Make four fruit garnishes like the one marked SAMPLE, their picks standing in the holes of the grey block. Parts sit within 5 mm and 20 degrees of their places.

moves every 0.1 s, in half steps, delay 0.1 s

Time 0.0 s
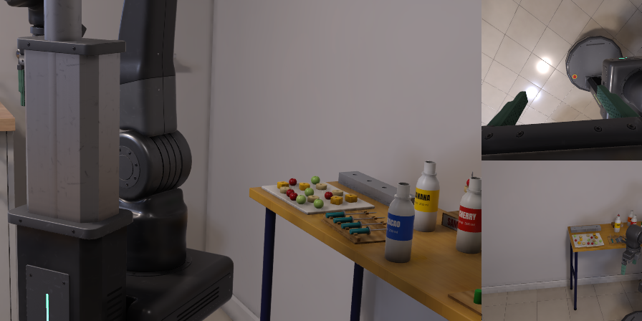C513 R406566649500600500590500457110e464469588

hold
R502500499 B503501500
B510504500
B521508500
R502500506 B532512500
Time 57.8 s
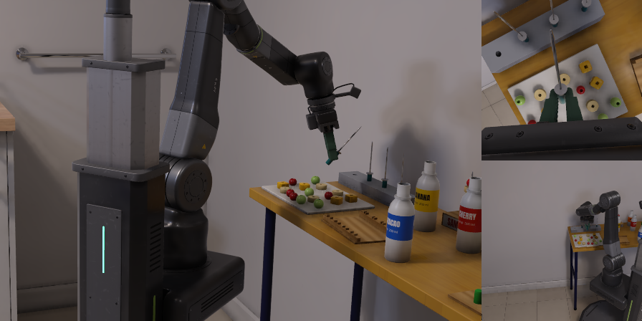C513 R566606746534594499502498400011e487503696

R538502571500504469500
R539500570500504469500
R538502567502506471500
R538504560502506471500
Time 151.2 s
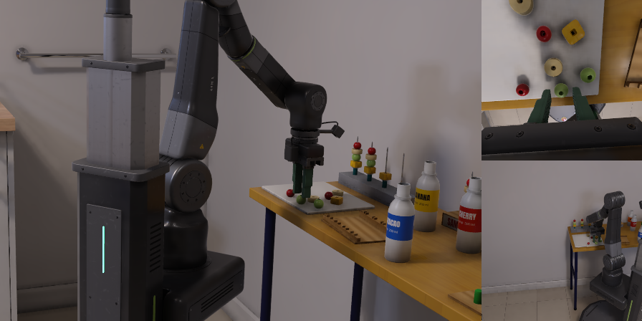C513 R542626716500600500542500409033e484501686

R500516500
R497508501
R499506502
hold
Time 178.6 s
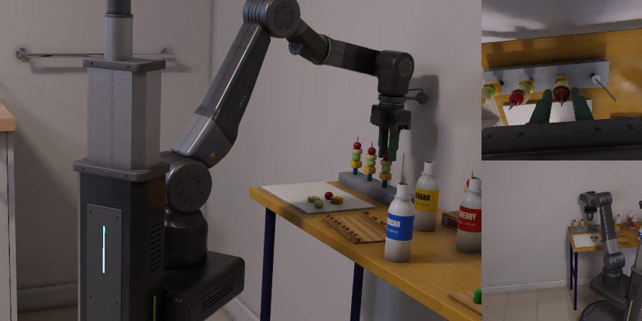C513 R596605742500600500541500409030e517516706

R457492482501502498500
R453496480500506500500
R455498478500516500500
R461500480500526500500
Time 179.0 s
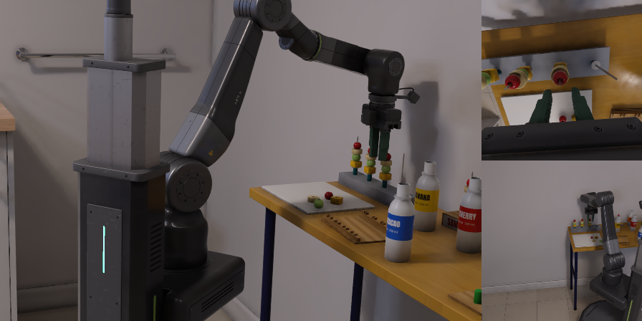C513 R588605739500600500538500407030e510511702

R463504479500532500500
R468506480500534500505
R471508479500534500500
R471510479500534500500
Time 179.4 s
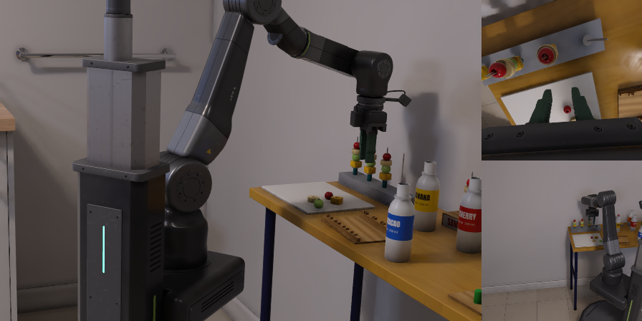C513 R581606735500600500515500401030e505508698

R472514477500532500500
R473516478500532500500
R476518478500534500500
R476520478500534500500
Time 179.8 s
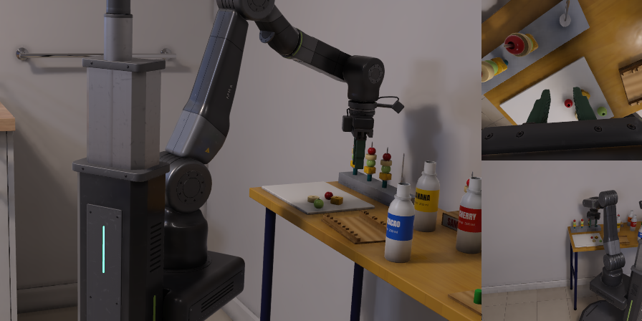C513 R575610730500600500487500401035e501507696

R478520479500534500500
R477520481500532500503
R475522479500532500500
R472522477500532500500
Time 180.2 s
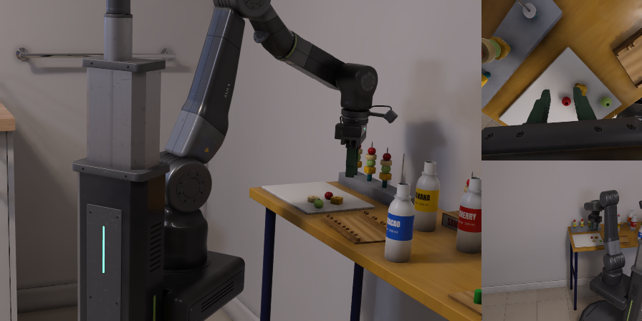C513 R571615726500600500464500407035e500506694

R470524476500530500500
R470526476500526500496
R475530479500522500500
R481532485500516500500
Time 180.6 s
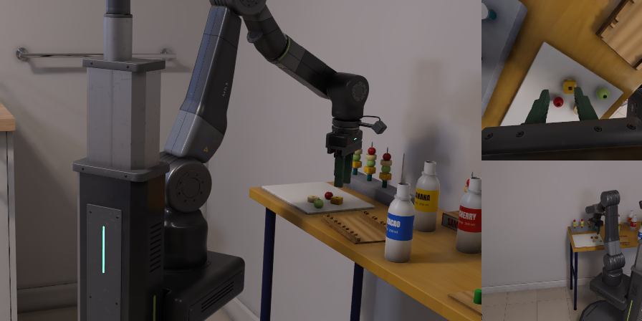C513 R565621721500600500446500416034e498505693

R488534493500508500500
R495534497
R498526499
R498516499
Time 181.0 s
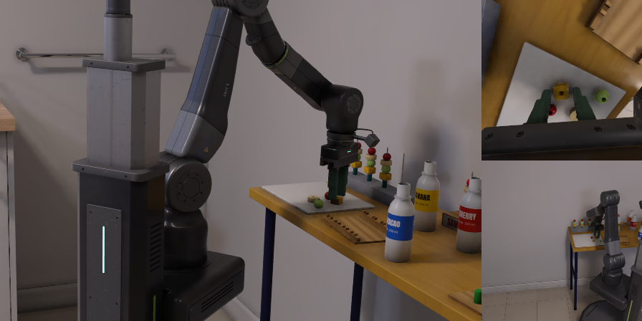C513 R564627720500600500443500418035e501506695

R498508499
hold
hold
hold
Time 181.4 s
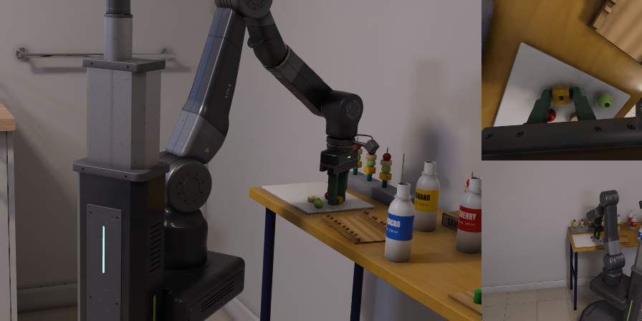C513 R564629720500600500443500418035e501506695

hold
hold
R499500502
hold
hold
hold
R498500499500500500494
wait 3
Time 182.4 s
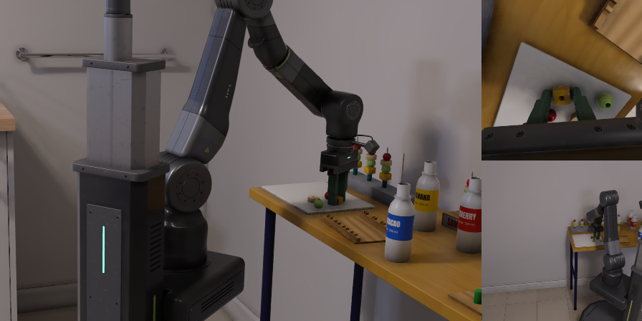C513 R564629720500600500443500418029e502507695

R500498500500500500494
hold
R498498499500502500494
hold
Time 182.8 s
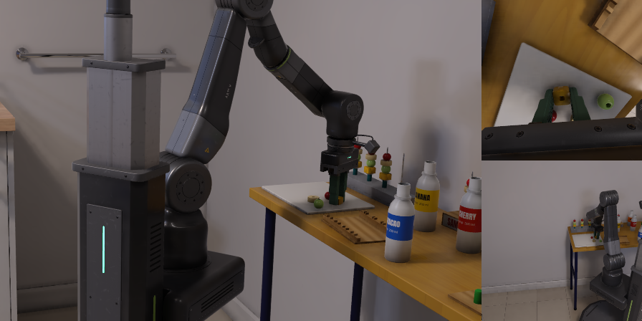C513 R564629720500600500443500418025e502507695

R498498499500500500494
hold
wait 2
R497486501
R497472501
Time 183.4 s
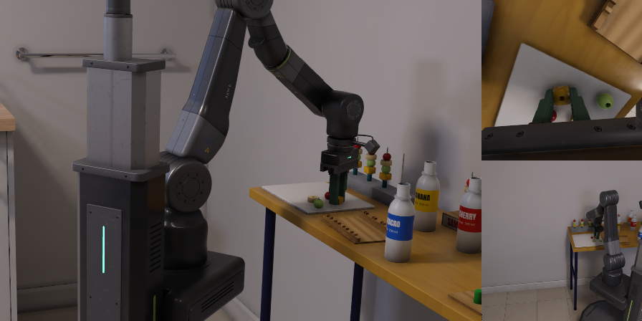C513 R564628720500600500442500418024e501506695

R498458499501498498500
R499452497500492500500
R504448500500482500500
R511450502500472500500
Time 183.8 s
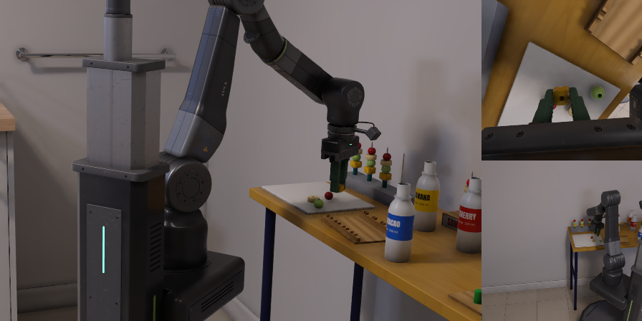C513 R565618720500600500448500415024e496504691

R517452503500466500500
R523452505500464500500
R531452508500466500500
R536454506500466500500
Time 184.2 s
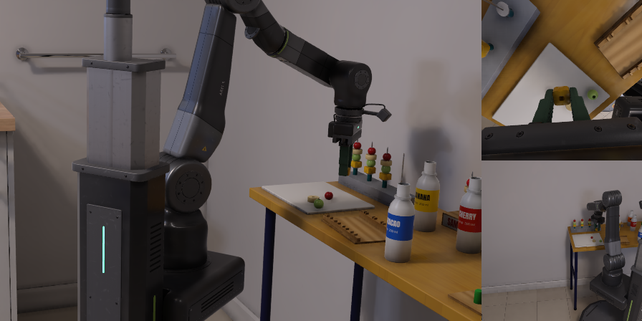C513 R569608721500600500471500404024e495504690

R541458507498466499500
R542460508498466499500
R544464509500466500500
R547466508500466500500
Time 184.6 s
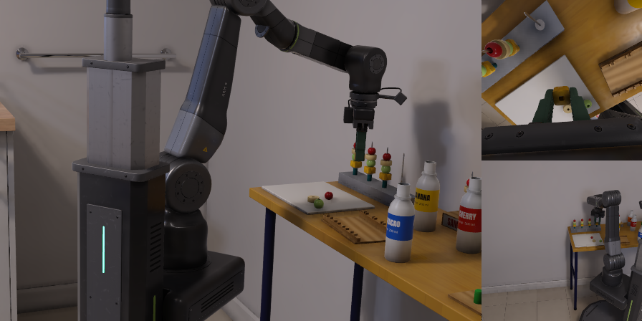C513 R580599723500600500500500400024e499505692

R550474508500466500500
R550480508501466498500
R551488509501468498500
R551492509500470500500
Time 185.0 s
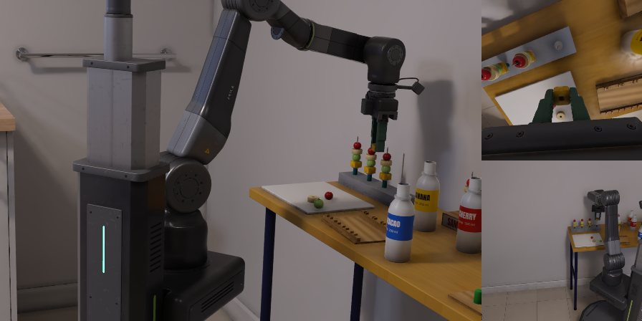C513 R590595724500600500521500402024e507508694

R556498509500472500500
R556500509500476500500
R543500506501484498500
R527500503501492498500
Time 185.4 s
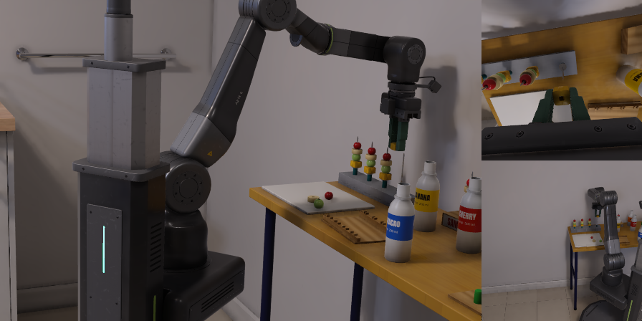C513 R601596726499600500538500407024e516513698

R513500501499496497500
R508502503498496499500
R503500502
R503496499
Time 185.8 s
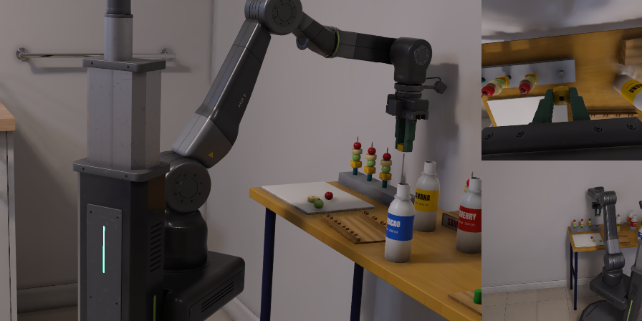C513 R604596727500600499540499409024e518515699

hold
R498498499
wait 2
R496500500
R496502500
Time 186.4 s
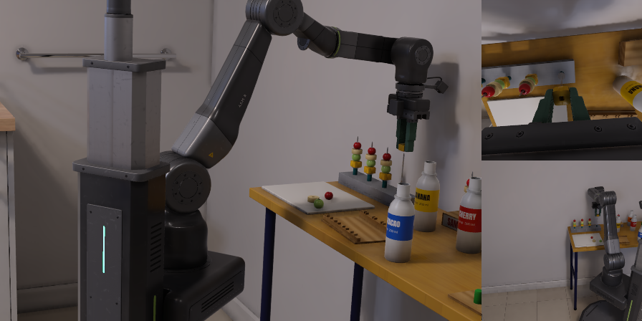C513 R604596727500600499540499408024e518515699

R496506500
R496510500
R498512499
R498514499
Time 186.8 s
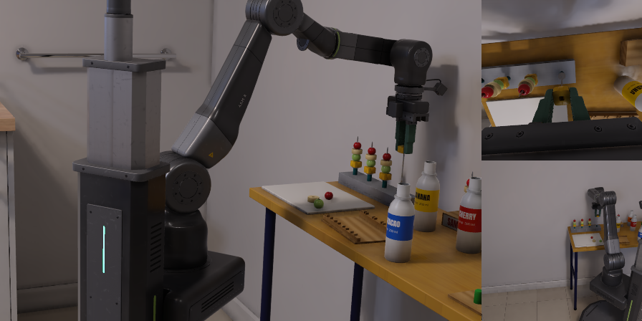C513 R604598727500600500540499408024e519515699

R497522498
R496528500
R497530501
R497530501
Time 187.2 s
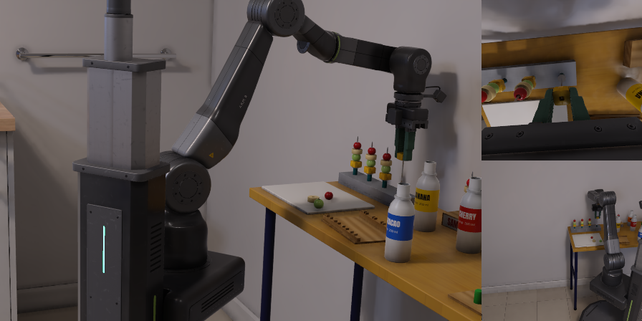C513 R604603727500600499540499408024e520516700

R498530499
R498530499
R498530499
R497532501
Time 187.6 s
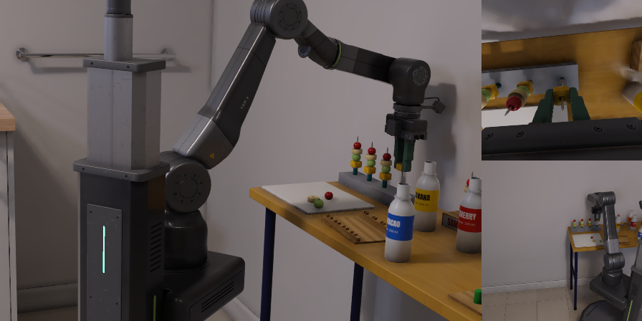C513 R604610727500600499540499408024e522517701

R497532501
R498528499
R497518498
R498510499
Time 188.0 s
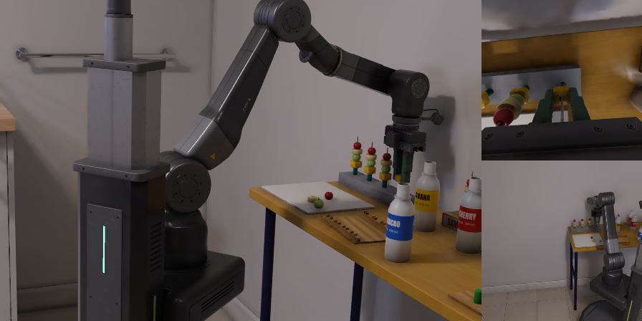C513 R604617727500600499540499408024e524519702

R498504499
hold
hold
hold
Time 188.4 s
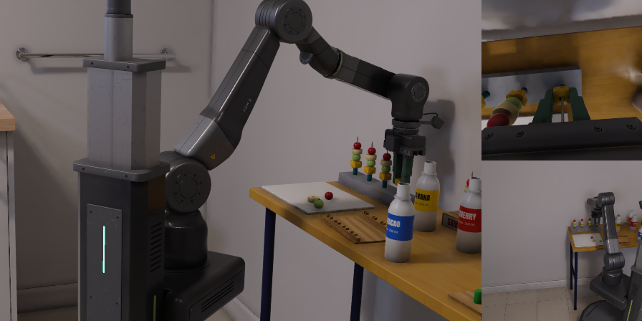C513 R604618727500600500540499408024e524519702

R498498499500500500514
R498498499500500500510
hold
hold
hold
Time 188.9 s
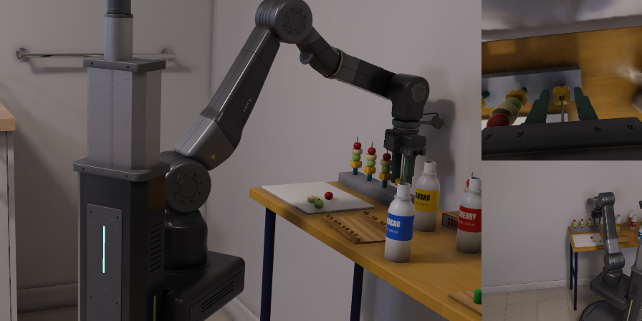C513 R604618727500600499540499408034e524519702

hold
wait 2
R487494494
R476490489
R461486483
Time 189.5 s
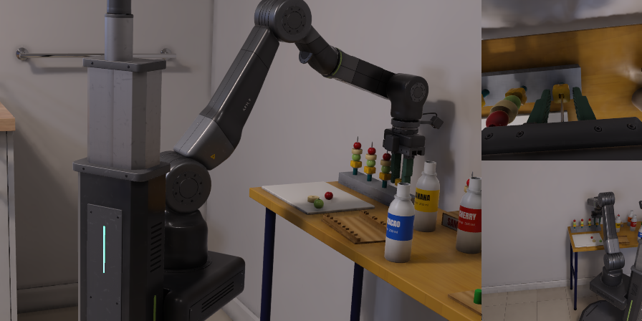C513 R601617726500600499540499408034e522518701

R448486477
R436490471
R425496469500498500500
R412502468
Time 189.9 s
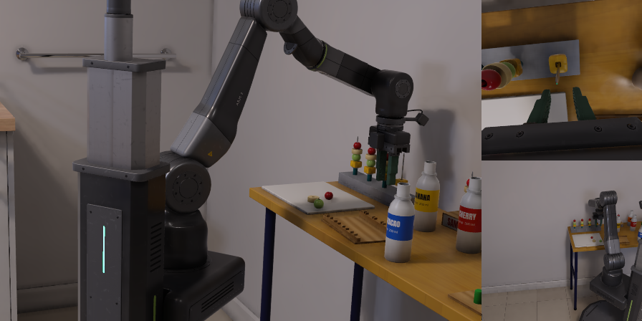C513 R587616720500600500541500409034e512511696

R402502468
R399502469
R401502470500498500503
R408502470
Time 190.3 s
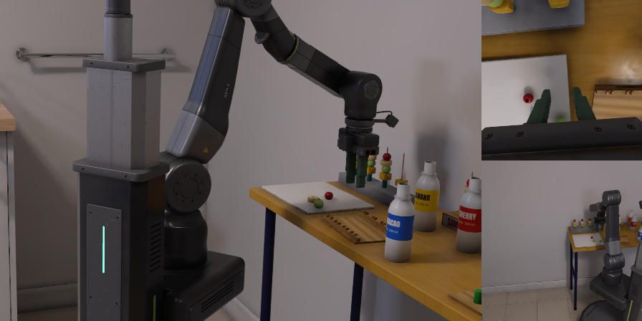C513 R569616714501600500541499409034e497504689

R419504475
R435512480
R449518484501500503496
R466526490
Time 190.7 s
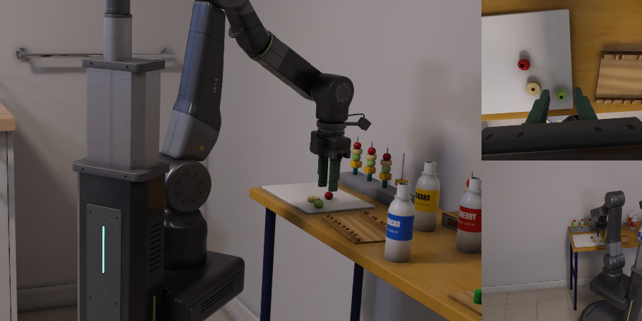C513 R554619709500600500542500409037e487501684

R479534496
R491536499500500500506
R497534501
R498524499
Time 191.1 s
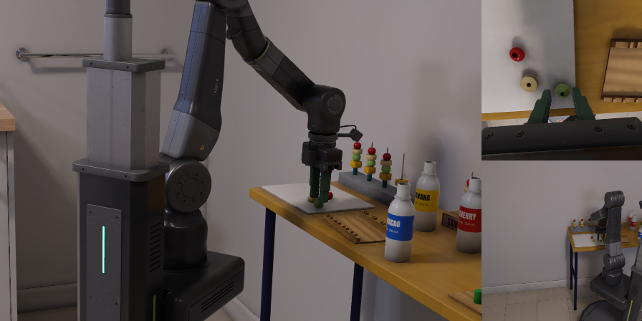C513 R552627709500600500542500409033e490502687

R498514499
R498508499
hold
hold
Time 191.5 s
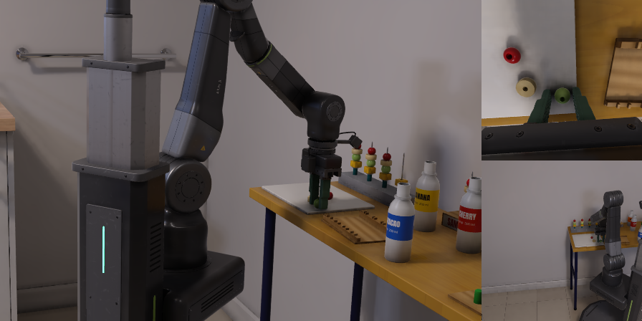C513 R552628709500600500542500409033e492502688

hold
hold
R501500498500500500494
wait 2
R497498501500500500494
hold
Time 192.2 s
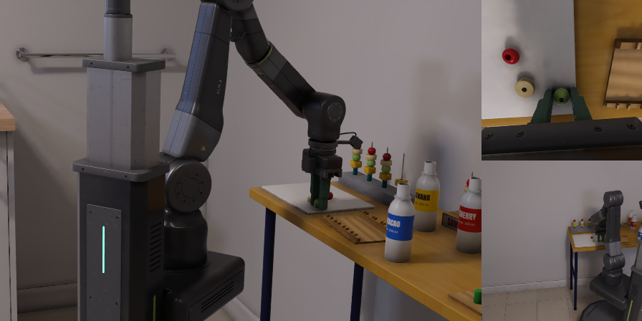C513 R552629708500600500542500409022e492503688

R498500499500500500494
R498500499
R498500499500500500494
hold
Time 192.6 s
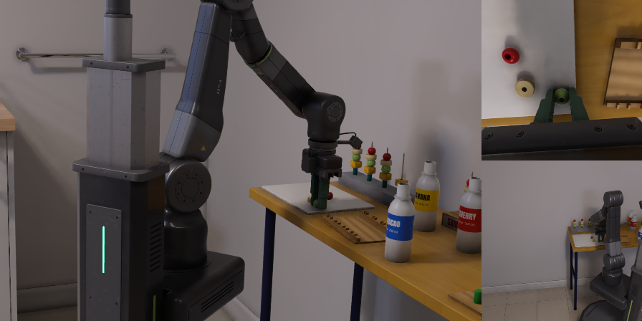C513 R552629708500600500542500409022e492503688

hold
R500488500
R500474500
R498460499
R500454500
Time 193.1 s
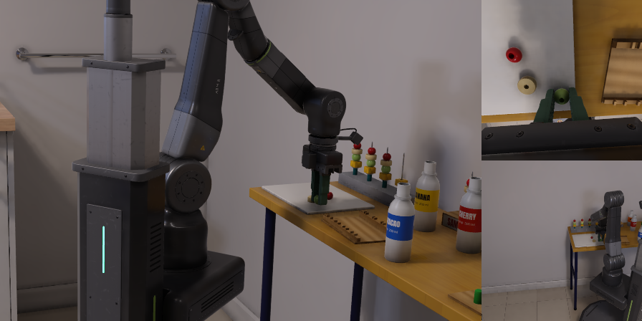C513 R552624708500600500542500409022e489502685

R510448504
R522448509
R541444517
R557442522
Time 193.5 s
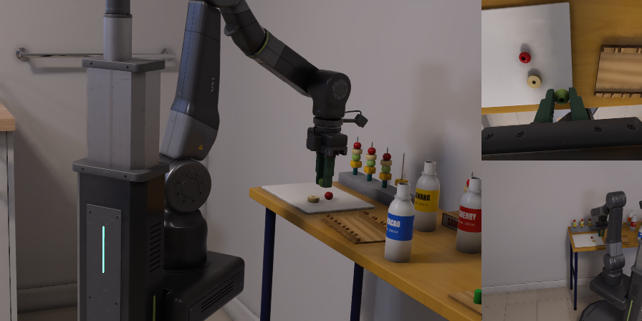C513 R557613710500600500542500409022e486501683

R572442524
R582444528498502499500
R587450531
R588456532
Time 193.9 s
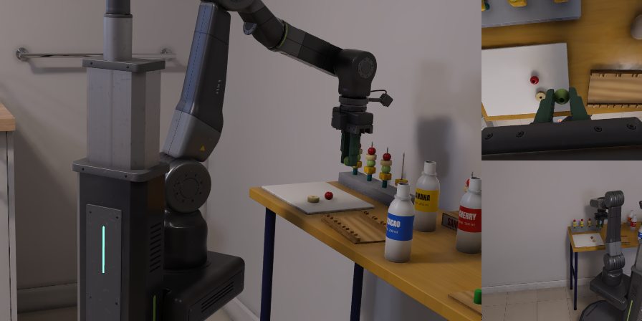C513 R576600717500600499541500409022e495503688

R587464531
R581472530
R571484526
R562494522
